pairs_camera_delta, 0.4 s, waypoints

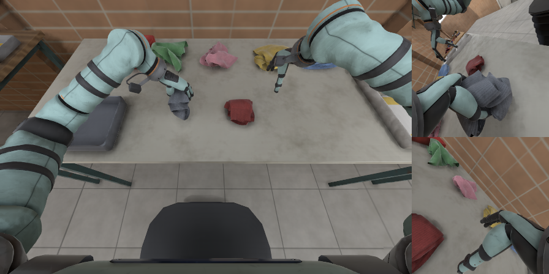R 219 -191 450, 0 46 89, 0 -89 46, 81, tips 13 -10 103, 18 89 104, 3 90 105. L -85 -126 489, 0 45 89, -100 4 -2, 22, tips 13 -19 105, 17 -53 105, 4 -54 105. Base. Head 0 49. Camera 445, 0 -45 -89

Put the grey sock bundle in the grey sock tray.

R: position x=+0 y=+0 z=+0 thumb thumb_x=+0 thumb_y=+0 thumb_z=+0 index index_x=+0 index_y=+0 index_z=+0 middle middle_x=+0 middle_y=+0 middle_z=+0 | L: position x=-24 y=-11 z=-37 rotation rx=-0.1 ry=-0.1 rz=-0.2 grip=-3 thumb thumb_x=+0 thumb_y=-1 thumb_z=-1 index index_x=+0 index_y=+1 index_z=+0 middle middle_x=+0 middle_y=+0 middle_z=+0 | base forward=+0 left=+0 turn_left=+0.0
